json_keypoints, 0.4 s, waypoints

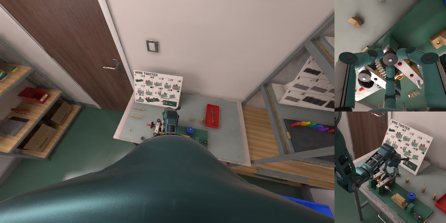R 461 16 124, 0 0 -100, -98 -20 0, 29, tips 0 -23 151, 20 11 151, -20 12 152. Base. Camera 97 5 919, 50 3 -87, 7 -100 0
{"arm": {"points": [460.8, 16.0, 244.0, 485.0, 21.1, 124.0, 436.8, 11.5, 124.0], "thumb": [0.0, -22.7, 150.6], "index": [19.6, 11.3, 150.9], "middle": [-20.2, 11.6, 151.6]}, "base": [0.0, 0.0, 0.000]}

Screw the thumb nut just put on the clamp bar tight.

{"arm": {"points": [460.9, 16.0, 243.0, 482.8, 29.1, 123.1, 438.9, 3.4, 123.0], "thumb": [0.0, -24.0, 150.9], "index": [20.9, 11.9, 151.6], "middle": [-20.6, 12.3, 151.1]}}
